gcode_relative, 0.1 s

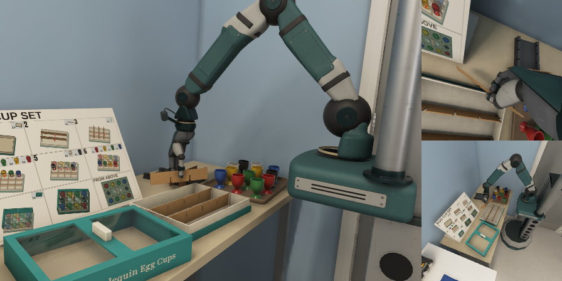R 489 113 80, -50 30 -81, 71 -39 -58, 0, tips 18 50 120, 22 60 106, 5 64 109. Base. Camera -95 908 354, 52 -84 -16, -84 -53 6

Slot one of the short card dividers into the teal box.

G91 G1 X-4.7 Y8.2 Z0.4 A0.2 B-0.3 C-4.3 S0.0
